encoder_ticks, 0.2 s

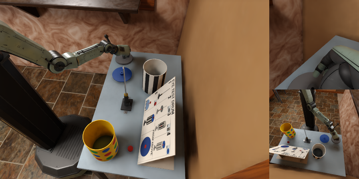R joints -61 22 59 -3 -35 48, 385 625 821, -21 45 -87, 90 43 0, 29, tips 19 23 148, 19 89 150, 8 52 90, -14 49 80. Torso joints 747. Camera 760 -339 1715, -17 57 -80, 96 27 -1
1352,2297,2724,2014,1650,2593,29,19,23,148,19,89,150,8,52,90,-14,49,80,747

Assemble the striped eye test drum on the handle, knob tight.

1354,2307,2672,2010,1693,2596,30,19,22,148,19,90,150,8,52,90,-13,49,80,747
